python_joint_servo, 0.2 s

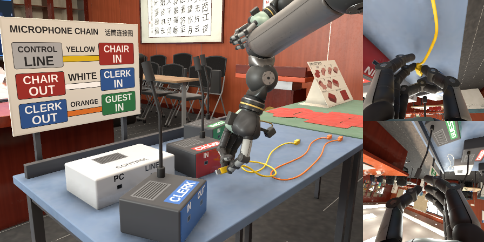R joints 115 47 -101 105 -45 -5 9, 692 -109 1157, 66 45 -60, -69 68 -25, 4, tips 0 -12 145, 23 10 147, 0 10 147, -23 10 147. L joints 98 53 -116 105 -75 -22 99, 538 385 843, 22 29 -93, -74 67 4, 7, tips 0 4 140, 23 -26 146, 0 -21 150, -23 20 112. Torso joints 705. Base. Camera 304 1112 1135, 44 -87 -22, -89 -45 0
right.servo_j([2.003, 0.824, -1.758, 1.828, -0.785, -0.092, 0.153])
right.gripper.move(0.004)
right.move_thumb(0.000, -0.012, 0.145)
right.move_index(0.023, 0.010, 0.147)
right.move_middle(0.000, 0.010, 0.147)
right.move_ring(-0.023, 0.010, 0.147)
left.servo_j([1.705, 0.928, -2.024, 1.841, -1.315, -0.377, 1.735])
left.gripper.move(0.007)
left.move_thumb(0.000, 0.004, 0.140)
left.move_index(0.023, -0.026, 0.146)
left.move_middle(0.000, -0.021, 0.150)
left.move_ring(-0.023, 0.020, 0.112)
torso.move(0.705)
base.move(0.000, 0.000, 0.000)

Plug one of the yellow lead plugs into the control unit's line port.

right.servo_j([2.004, 0.824, -1.757, 1.828, -0.786, -0.091, 0.153])
left.servo_j([1.739, 0.868, -2.077, 1.818, -1.342, -0.396, 1.639])
left.gripper.move(0.000)
left.move_thumb(0.000, -0.002, 0.137)
left.move_middle(0.000, -0.010, 0.146)
